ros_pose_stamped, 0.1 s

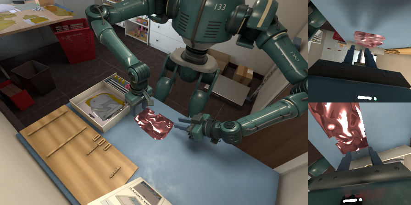R 449 -98 841, 0 0 -100, 95 -32 0, 52. L 424 89 848, -16 -83 -54, 98 -19 0, 30. Base. Camera 820 120 1371, -63 -25 -74, -45 89 8
right_pose: {position: {x: 0.4491, y: -0.0977, z: 0.8411}, orientation: {x: 0.811, y: 0.585, z: 0.001, w: 0.000}}
right_gripper: {position: 0.0517}
left_pose: {position: {x: 0.4243, y: 0.0887, z: 0.8479}, orientation: {x: 0.675, y: 0.558, z: -0.370, w: 0.308}}
left_gripper: {position: 0.0297}
base: {forward: 0.0000, left: 0.0000, turn_left: 0.000}

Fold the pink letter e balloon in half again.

right_pose: {position: {x: 0.4497, y: -0.0857, z: 0.8421}, orientation: {x: 0.857, y: 0.516, z: 0.001, w: 0.000}}
right_gripper: {position: 0.0917}
left_pose: {position: {x: 0.4243, y: 0.0889, z: 0.8477}, orientation: {x: 0.675, y: 0.558, z: -0.370, w: 0.309}}
